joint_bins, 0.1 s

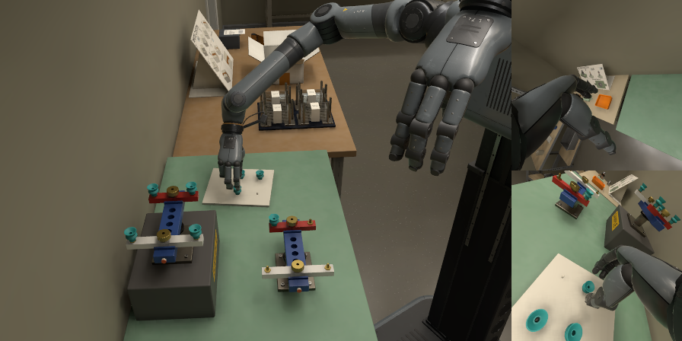R joints 16 79 -41 81 124 -43 -70, 483 -474 60, 0 1 -100, 67 74 1, 42, tips 16 17 123, 26 75 125, 6 76 124, -13 40 67. L joints 112 79 -77 90 -93 90 -129, 573 217 589, 0 0 -100, -95 -31 0, 96, tips 17 13 122, 29 -106 123, 6 -107 125, -18 -107 121. Torso joints 814. Base. Camera 982 519 875, -40 -71 -58, -85 52 -4

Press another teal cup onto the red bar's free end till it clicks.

128 125 128 124 127 128 126 88 128 128 128 128 127 128 128 128 128 128 128 128 128 128 128 128 128 128 128 255 128 128 128 128 128 128 128 128 128 128 128 128 128 128 128 128
